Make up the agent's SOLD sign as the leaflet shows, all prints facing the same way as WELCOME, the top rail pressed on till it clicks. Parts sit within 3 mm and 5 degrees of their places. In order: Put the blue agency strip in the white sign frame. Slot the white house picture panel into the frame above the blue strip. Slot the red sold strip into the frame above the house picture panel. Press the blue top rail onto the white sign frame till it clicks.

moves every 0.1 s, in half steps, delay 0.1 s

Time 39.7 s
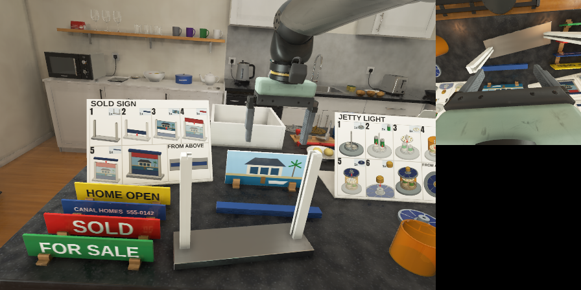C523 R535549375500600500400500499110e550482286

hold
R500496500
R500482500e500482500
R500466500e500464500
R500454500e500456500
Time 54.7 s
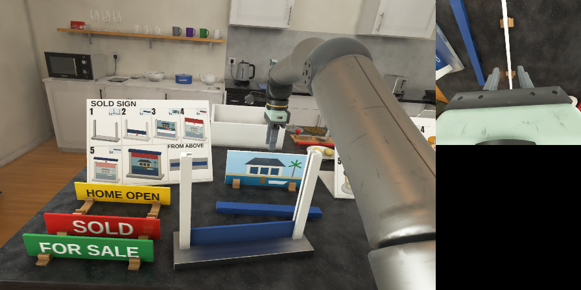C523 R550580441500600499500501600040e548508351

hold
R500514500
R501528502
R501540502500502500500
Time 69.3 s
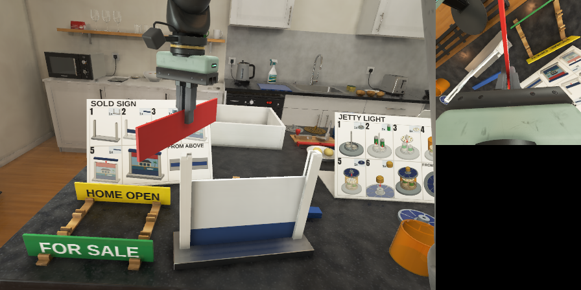C523 R491539372499600500416499555005e537464294

R584490493499560498500
R583492492499558498500
R582496490499558498500
R578500492501556497500
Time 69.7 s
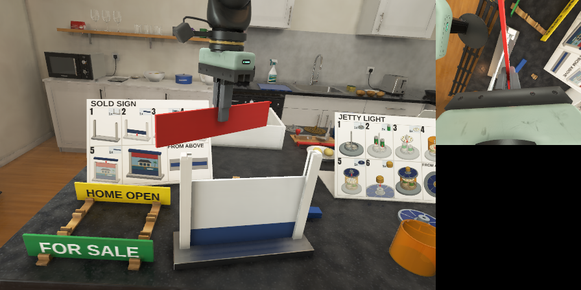C523 R509537370499600499450500586005e544462287

R568508494502546499500
R553518494500536500500
R531526496499522498500
R512528500499510498500
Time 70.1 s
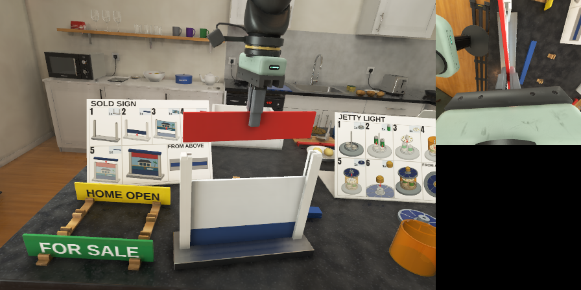C523 R523541369500600500482500598005e547461284

R503518501
R501506502
hold
R500500500
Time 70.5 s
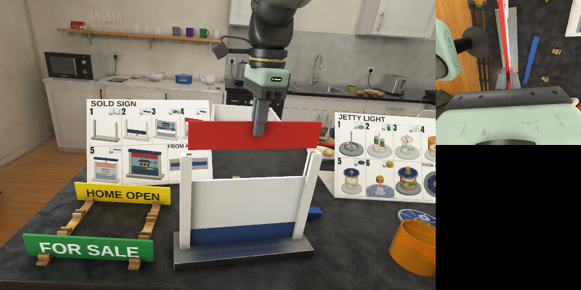C523 R523543369500600499483501599005e546461285

hold
R500504500
R498510501
R498514501
R500516500
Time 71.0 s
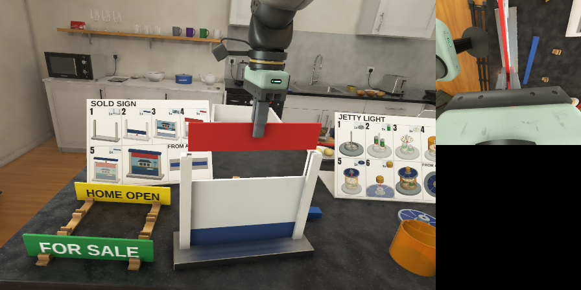C523 R523545369500600499483500599005e546461285

R500526500
R500536500
R500550500
R500560500503500501500
